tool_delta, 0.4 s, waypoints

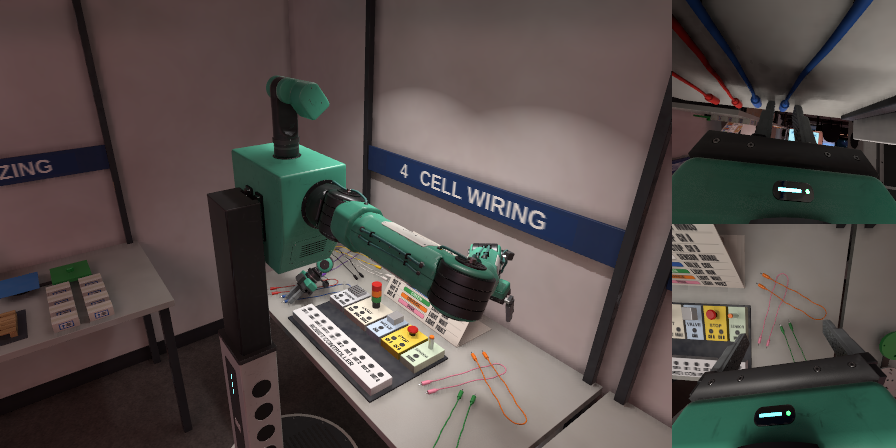R 428 752 1061, 24 94 25, 72 0 -69, 110. L -202 1071 1590, -72 64 -27, 35 0 -94, 27. Base. Camera 1089, 0 42 91, 100 1 0

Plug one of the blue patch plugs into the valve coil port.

R500500500 L502500502500500499473 B500500500
